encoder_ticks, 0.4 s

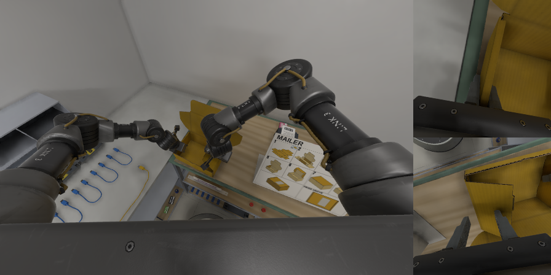R joints 89 0 -120 111 -71 -27 51, 442 -61 148, 31 -5 -95, 47 88 11, 49. L joints 68 25 -109 87 -37 -30 -67, 563 137 41, 37 -20 -91, -47 -88 0, 10. Torso joints 870. Base. Head -1 54. Camera 120 -1 755, 58 -1 -81, -2 -100 0
3062,2043,682,3312,1236,1742,2630,49,2827,2334,807,3039,1632,1709,1282,10,870,0,0,2048,2035,2668

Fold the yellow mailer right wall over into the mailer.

3040,2001,663,3233,1219,1766,2612,64,2817,2333,802,3034,1660,1700,1266,9,869,0,0,2048,2035,2668
